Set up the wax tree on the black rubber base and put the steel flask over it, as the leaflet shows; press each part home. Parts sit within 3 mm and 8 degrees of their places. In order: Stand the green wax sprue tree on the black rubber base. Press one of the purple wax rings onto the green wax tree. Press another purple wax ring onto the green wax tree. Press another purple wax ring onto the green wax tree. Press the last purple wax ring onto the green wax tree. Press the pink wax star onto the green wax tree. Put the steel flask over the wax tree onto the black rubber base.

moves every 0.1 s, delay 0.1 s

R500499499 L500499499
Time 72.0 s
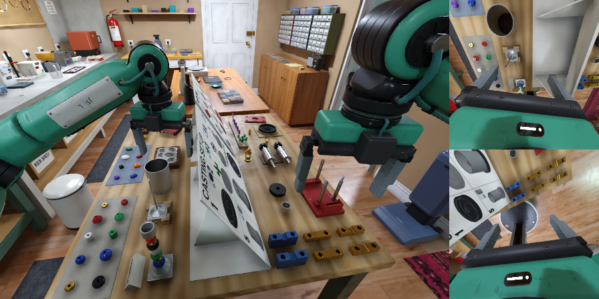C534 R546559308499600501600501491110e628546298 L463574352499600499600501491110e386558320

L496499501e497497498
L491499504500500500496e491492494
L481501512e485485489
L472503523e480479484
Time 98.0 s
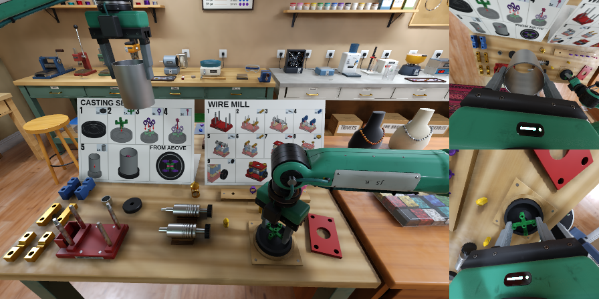C534 R533616327500600500569500428051e622554304 L445531371500600500600500491075e389509303

R501503499
hold
hold
R500499498
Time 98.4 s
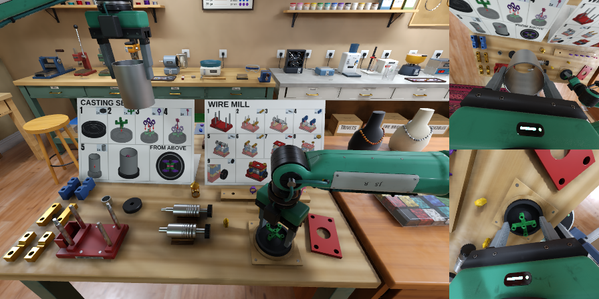C534 R533617327500600500569500428066e622555304 L445531371500600500600500491075e389509303

hold
R500499499
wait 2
R500492499
R500486500
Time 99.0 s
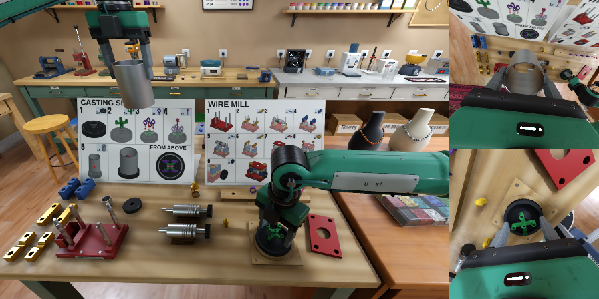C534 R533617327500600500569500428066e622555304 L445531371500600500600500491075e389509303

R499484505
R498484512500500500494
R496488518500504500500e492493505
R495493520500509500487e491495506
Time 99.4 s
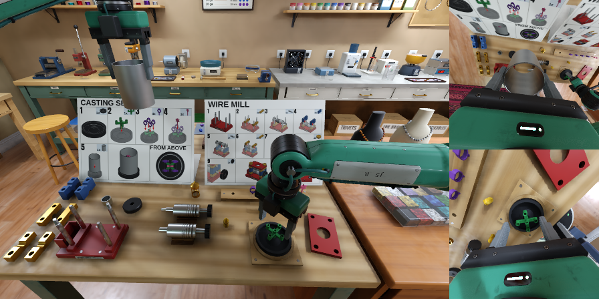C534 R532611330500600500569500428062e621552305 L445531371500600500600500491075e389509303

R495495522501513500500e489498507
R495496522501515500490e489499507
R495498522500517500500e489499507
R495499522500517500490
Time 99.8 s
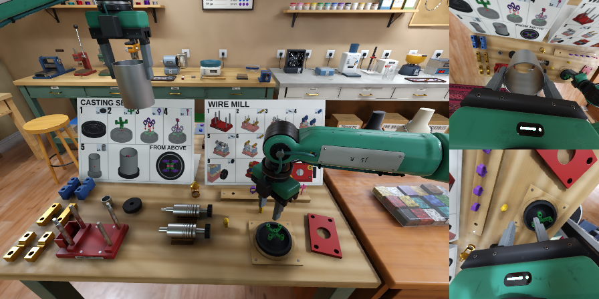C534 R530609339500600500556500417039e617550307 L445531371500600500600500491075e389509303

R496499522501517500500
R495500522501516500495
R495501522501516500500
R495501522501517500500
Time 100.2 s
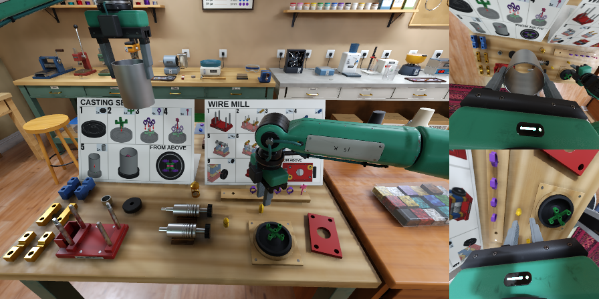C534 R528609349500600500533500406024e612549310 L445531370500600500600500491075e389508303

R496502522501517500500
R495503522500516500500
R495505522500514500500
R495507520501511500500
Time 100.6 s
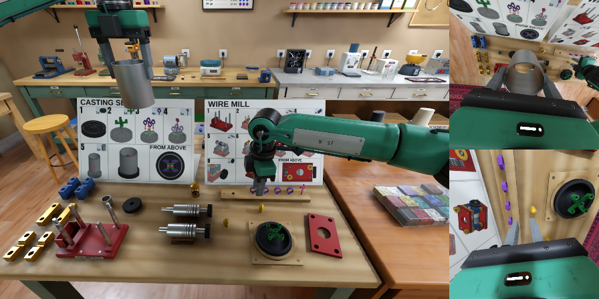C534 R525610359500600500508500400024e606550313 L445531370500600500600500491075e389508303

R497511514501506500500
R499515509
R500514504
R501510500
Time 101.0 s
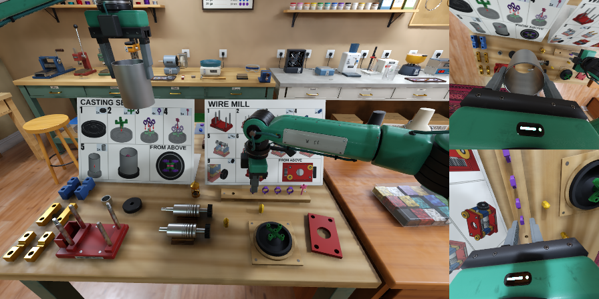C534 R524615366501600500498500400024e602553316 L445531370500600500600500491075e389508303

hold
hold
R500499499
hold
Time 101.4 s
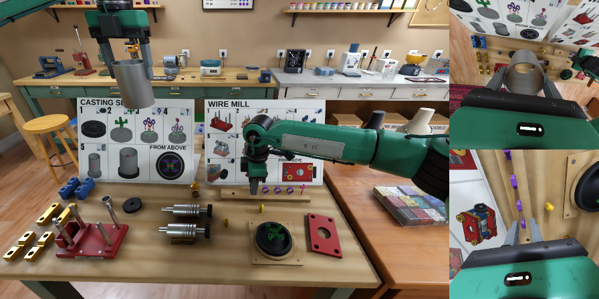C534 R524618367500600500498500400024e601555316 L445531370500600500600500491075e389508303

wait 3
R501499500
hold
hold
R500499499500500501476
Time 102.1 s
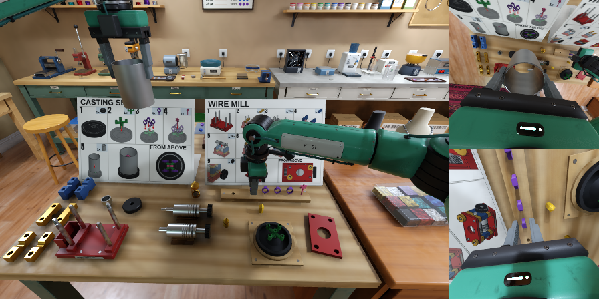C534 R524618367500600500498500400024e601555316 L445531370500600500600500491075e389508303

hold
hold
hold
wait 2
R501492498
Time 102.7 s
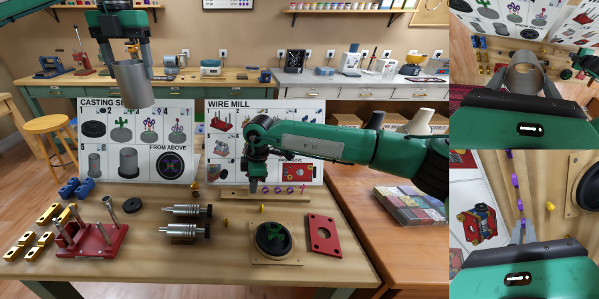C534 R524618367500600500498500400008e601555316 L445531370500600500600500491075e389508303

R501484496
R504476486
R508471474
R512473463e522482487
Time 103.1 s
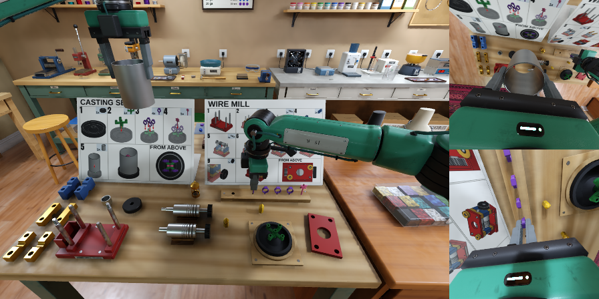C534 R524612365500600500498500400008e603552315 L445531370500600500600500491075e389508303

R514478455e524484485
R515482451e525490484
R515487450499500499500
R515491449
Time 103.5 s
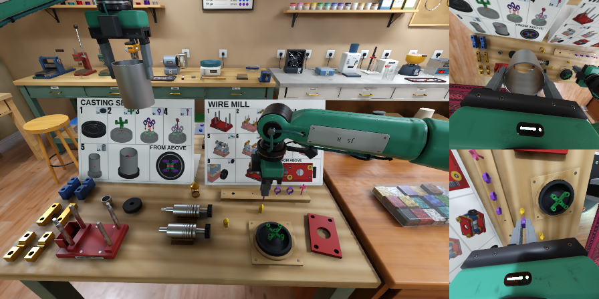C534 R529603348499600501498501400008e614545308 L445531370500600500600500491075e389509303

R515495452
R513502458
R509508468
R505510481
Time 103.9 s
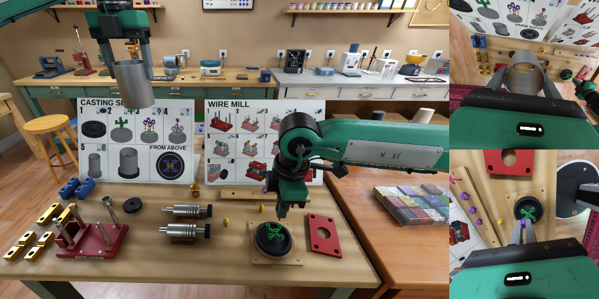C534 R535601328500600501498501400008e624544301 L445531371500600500600500491075e389509304

R502509492
R501506497
hold
hold
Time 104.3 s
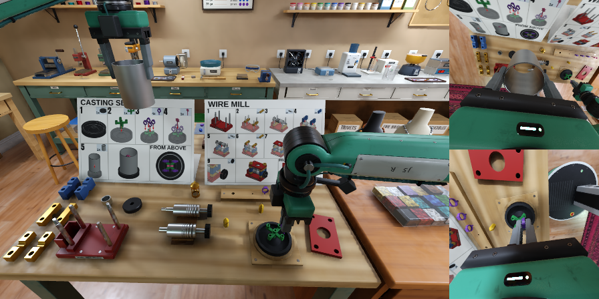C534 R536605323500600500498500400008e626546300 L445531371500600500600500491075e389509303

hold
hold
R500502499
R500505500
R500507499
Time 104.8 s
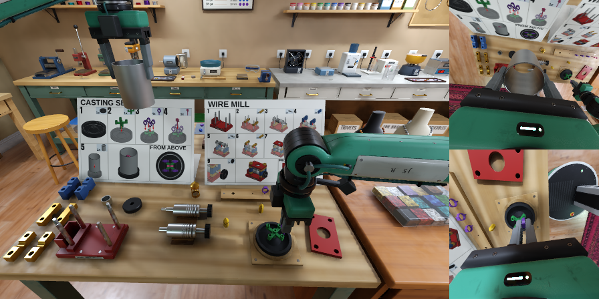C534 R536605323500600500498500400008e626547300 L445531371500600500600500491075e389509303

R500507499
R501507499e501501500
R501507499
R501504499
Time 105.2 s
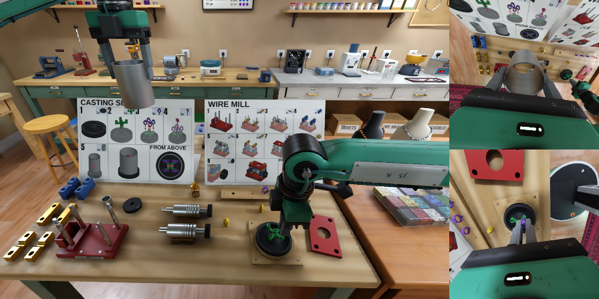C534 R536609323500600500498500400008e626548300 L445531371500600500600500491075e389509303

R501503499
R501500499
R501497499
hold
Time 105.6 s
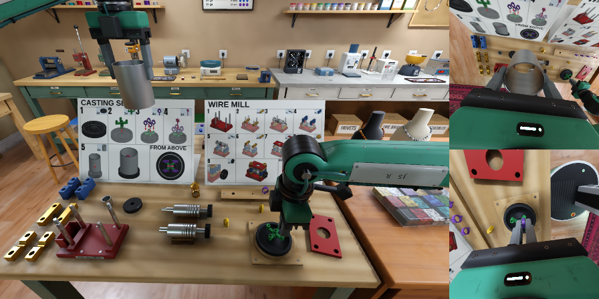C534 R536609324500600500498500400008e626548301 L445531371500600500600500491075e389509304

R501497498
hold
hold
hold
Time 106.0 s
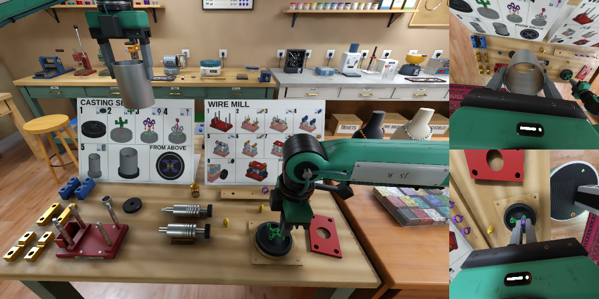C534 R536608323500600500498500400008e626548300 L445531371500600500600500491075e389509303

R500500499
R500501499500500500514
R500501499500500500510
hold
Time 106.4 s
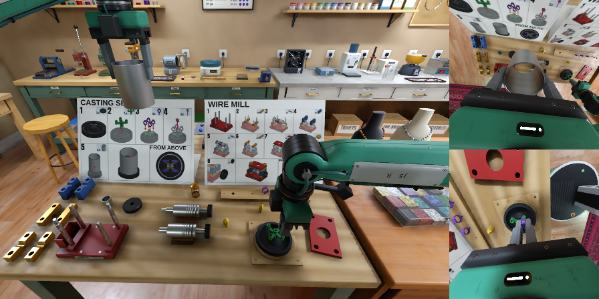C534 R536609323500600500498500400009e626548300 L445531371500600500600500491075e389509303

hold
hold
hold
R501492499
R500483501500500500505
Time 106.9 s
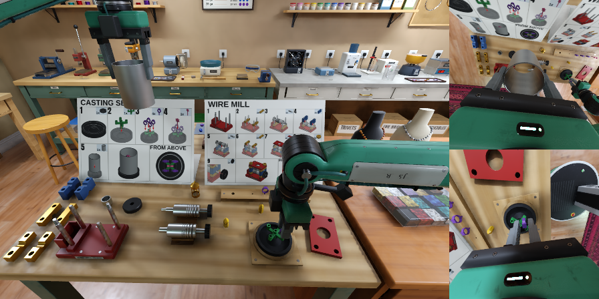C534 R536609323500600500498500400018e626548300 L445531371500600500600500491075e389509303

R499477515
R498477531
R497486545
R496499552500500500506e482501514
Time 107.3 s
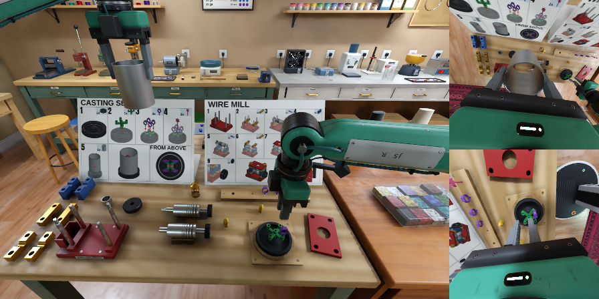C534 R536600333500600500498500400018e624545301 L445531371500600500600500491075e389509304

R497509554
R497515553501500500500
R497521549
R497525543
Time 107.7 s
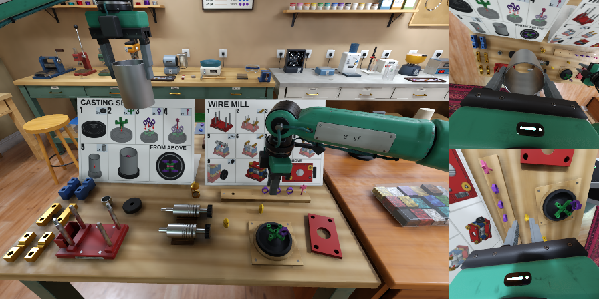C534 R534604356500600499498499400024e615547308 L445531370500600500600500491075e389509303

R498526529
R500525515
R501520504
R500512500
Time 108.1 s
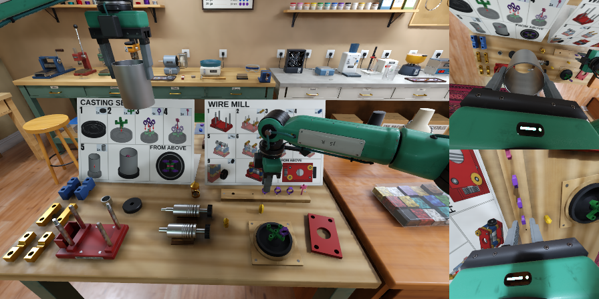C534 R534615367500600499498499400024e609553312 L445531370500600500600500491075e389509303

R500506498
hold
hold
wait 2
R501499499500500500476
